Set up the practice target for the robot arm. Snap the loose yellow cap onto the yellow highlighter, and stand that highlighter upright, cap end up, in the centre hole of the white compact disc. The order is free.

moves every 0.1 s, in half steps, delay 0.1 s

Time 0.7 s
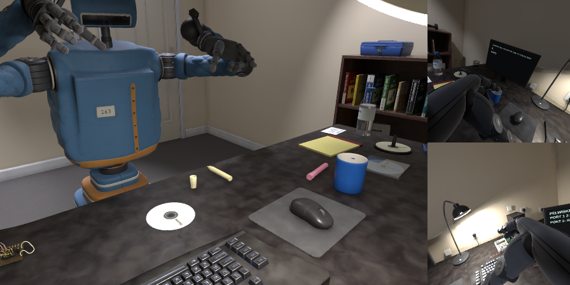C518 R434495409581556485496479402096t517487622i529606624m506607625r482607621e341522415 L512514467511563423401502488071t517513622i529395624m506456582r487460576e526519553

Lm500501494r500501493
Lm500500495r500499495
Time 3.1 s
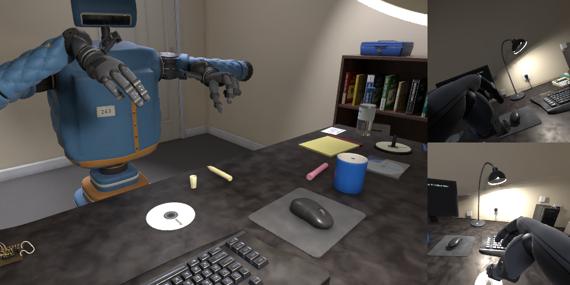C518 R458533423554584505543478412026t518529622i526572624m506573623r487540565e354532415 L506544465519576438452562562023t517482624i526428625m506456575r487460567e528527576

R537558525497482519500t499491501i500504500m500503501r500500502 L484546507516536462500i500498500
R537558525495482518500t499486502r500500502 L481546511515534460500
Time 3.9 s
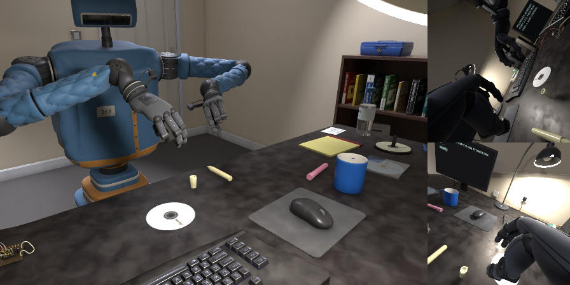C518 R474559433526596511569489428046t517516624i526578624m506578624r487540567e372537420 L501565468533576444525550583023t517481624i526427625m506456575r487460567e527527584

R534560527495482519500 L494548496515536460500
R530562528495482518500 L499548494516536462500
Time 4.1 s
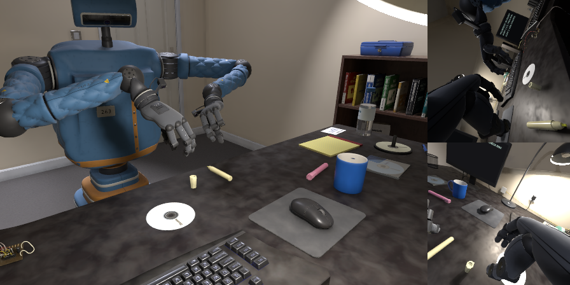C518 R477567436518598511574494433046t517516624i526578624m506578624r487540567e377539422 L500570467536574443543540581023t517481624i526427625m506456575r487460567e528526582

R526560530496482517500 L503546492516534462500
R521552528497486512500 L504544489515526469500
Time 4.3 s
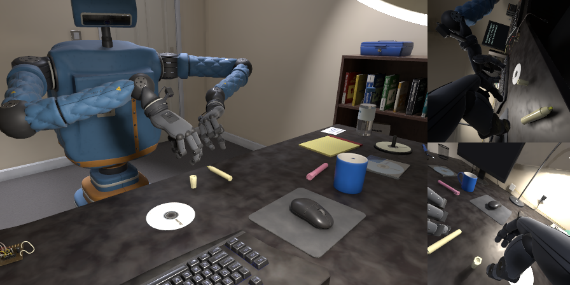C518 R481575440509599511580499440046t517516624i526578624m506578624r487540567e382540424 L501577466540571443561525575023t517481624i526427625m506456575r487460567e528524579

R516538521498494505500e524510514 L505540487509516481500
R507522512 L503528492503508492500
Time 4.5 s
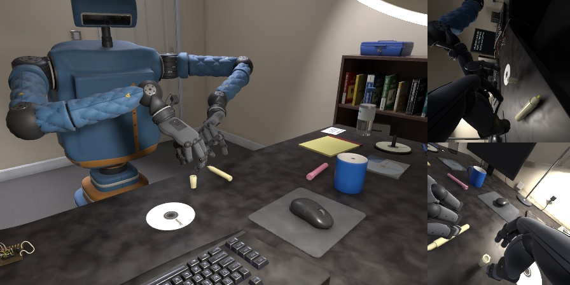C518 R483579442507599510581500441046t517516624i526578624m506578624r487540567e385541426 L502581465541571443566521573023t517481624i526427625m506456575r487460567e528523576

R500506504500500500500 L499510498501502497500
R496498502
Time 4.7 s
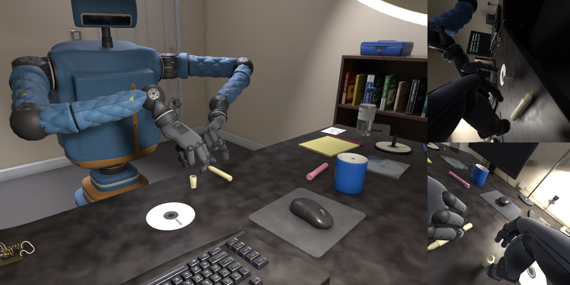C518 R483580442507599510581500441046t517516624i526578624m506578624r487540567e385542426 L502583465542571443567520572023t517481624i526427625m506456575r487460567e528524575

hold
L498498501
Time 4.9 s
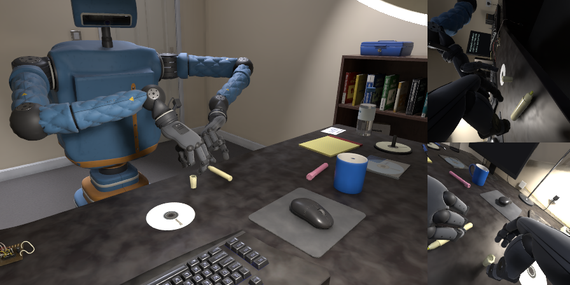C518 R483580442507599510581500441046t517516624i526578624m506578624r487540567e385542426 L502582465542571443566519572023t517481624i526427625m506456575r487460567e528524575

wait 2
R496494500 L496494502
hold
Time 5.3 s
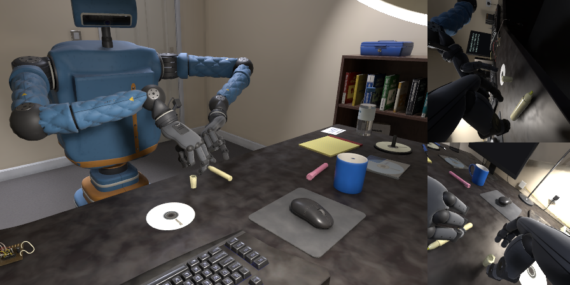C518 R483580442507599510581500441046t517516624i526578624m506578624r487540567e385542426 L502582465542571443566520572023t517481624i526427625m506456575r487460567e528524575

hold
hold
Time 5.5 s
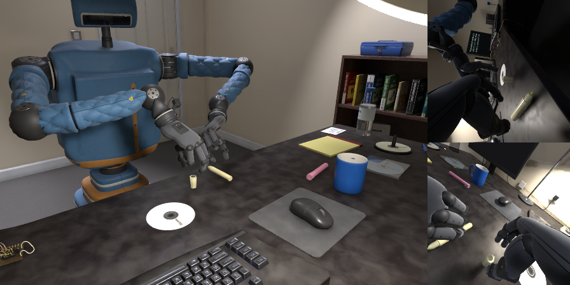C518 R483580442507599510581500441046t517516624i526578624m506578624r487540567e385542426 L502582465542571443566520572023t517481624i526427625m506456575r487460567e528524575

R499508503 L499508494
R500520504 L501520488
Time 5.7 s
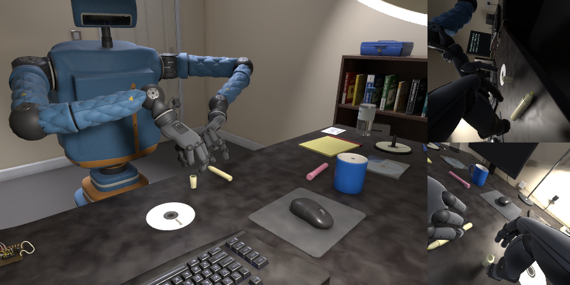C518 R483580442507599510581500441046t517516624i526578624m506578624r487540567e385542426 L502582464542571443566520572023t517481624i526427625m506456575r487460567e528525575

R500526504 L501526488e499516478
R500526504 L500528489
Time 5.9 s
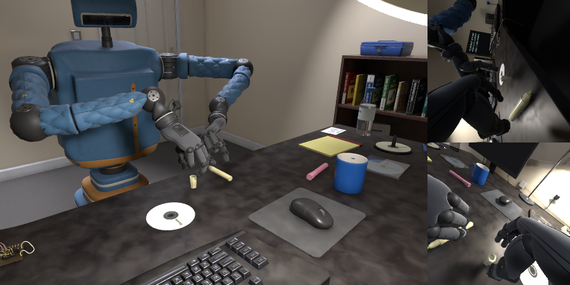C518 R483583442507599510581501441046t517516624i526578624m506578624r487540567e385544427 L503585463542571443566520572023t517481624i526427625m506456575r487460567e528526573

R499526503 L501528493
R499524503 L500528496
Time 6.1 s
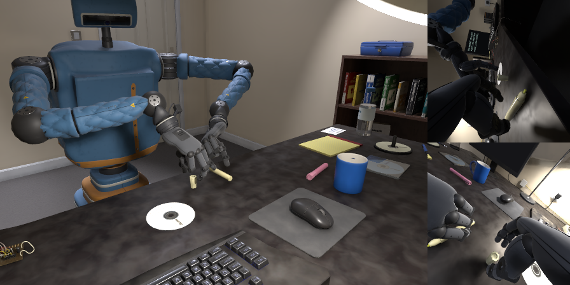C518 R483586443507599510581501441046t517516624i526578624m506578624r487540567e385546427 L503589462542571443566519572023t517481624i526427625m506456575r487460567e528529572

R498518501 L499520498
R498510501 L496512502
